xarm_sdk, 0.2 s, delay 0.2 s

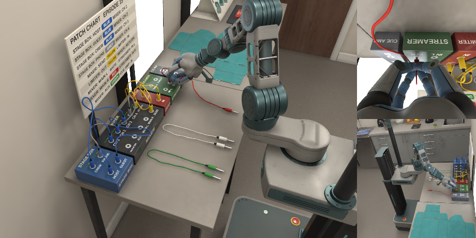R 624 -214 945, 73 -2 -69, 49 71 50, 5, tips 0 -9 158, 11 0 158, 0 15 157, -15 0 156. Base. Camera 215 845 1758, 24 -69 -68, -94 -35 2
arm.set_servo_cartesian([623.6, -214.2, 944.6, 143.8, 31.8, 124.4])
arm.set_gripper_position(27)
arm.move_thumb(0.0, -9.1, 157.9)
arm.move_index(10.6, 0.0, 158.0)
arm.move_middle(0.0, 15.0, 156.7)
arm.move_ring(-15.3, 0.0, 156.2)
base.move(0.0, 0.0, 0.0)

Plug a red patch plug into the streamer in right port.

arm.set_servo_cartesian([624.0, -213.5, 934.3, 144.4, 31.3, 124.7])
arm.set_gripper_position(0)
arm.move_thumb(0.0, -3.6, 155.1)
arm.move_index(1.9, 0.0, 153.5)
arm.move_middle(0.0, 8.1, 153.8)
arm.move_ring(-10.3, 0.0, 153.9)
base.move(0.2, 0.0, 0.0)
